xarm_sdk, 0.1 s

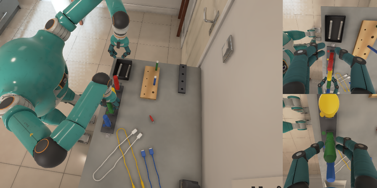R 436 -91 115, 0 0 -100, 100 3 0, 31, tips 0 -24 145, 12 23 146, -12 23 147. L 435 174 195, -13 0 -99, 99 0 -13, 25, tips 0 22 145, 12 -20 146, -12 -21 146. Base. Camera 639 -433 948, -6 46 -89, 99 15 2
right.set_servo_cartesian([436.0, -90.9, 115.4, -179.9, 0.1, 92.0])
right.set_gripper_position(207)
right.move_thumb(0.0, -24.4, 145.2)
right.move_index(11.5, 23.4, 146.4)
right.move_middle(-11.5, 23.4, 146.6)
left.set_servo_cartesian([435.2, 174.4, 195.2, -172.7, 0.0, 90.2])
left.set_gripper_position(167)
left.move_thumb(0.0, 21.6, 145.4)
left.move_index(11.5, -20.1, 146.4)
left.move_middle(-11.5, -20.6, 146.5)
base.move(0.0, 0.0, 0.0)

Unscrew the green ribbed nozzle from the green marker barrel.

right.set_servo_cartesian([435.9, -89.5, 115.4, -179.9, 0.1, 64.5])
right.move_thumb(0.0, -24.5, 145.2)
right.move_index(11.5, 22.8, 146.3)
right.move_middle(-11.5, 23.3, 146.6)
left.set_servo_cartesian([435.2, 174.4, 195.1, -172.6, 0.1, 90.2])
left.set_gripper_position(164)
left.move_thumb(0.0, 20.9, 145.2)
left.move_index(11.5, -19.6, 146.5)
base.move(0.0, 0.1, 0.0)
